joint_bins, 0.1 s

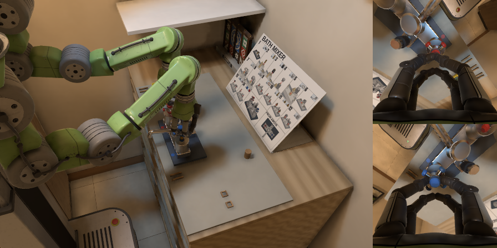R joints -22 -1 55 59 118 150 94, 496 -34 154, 0 0 -100, 71 71 0, 19, tips 18 -17 146, 18 18 146, -18 6 142, -18 -5 142. L joints -7 -16 81 40 50 -133 12, 501 141 149, 0 -1 -100, -72 70 -1, 0, tips 18 3 145, 18 -5 145, -18 -4 146, -18 4 146. Torso joints 847. Base. Camera 280 -682 896, 22 66 -72, 95 -32 0

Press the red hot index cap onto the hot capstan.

128 129 126 128 129 127 129 9 128 128 128 128 128 128 128 128 128 128 128 128 128 128 128 128 128 128 128 0 128 128 128 128 128 128 128 128 128 128 128 128 128 128 128 128
